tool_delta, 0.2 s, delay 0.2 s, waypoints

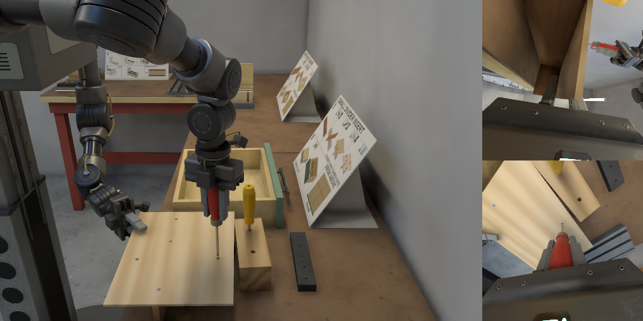R -54 455 721, 1 100 -1, 91 -1 -42, 27. L -244 581 827, 67 0 -75, 0 -100 0, 22. Base. Camera 1469, 0 42 91, 100 0 0

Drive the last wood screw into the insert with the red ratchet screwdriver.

R501502506500500383473 L500500500499502500500 B500500500
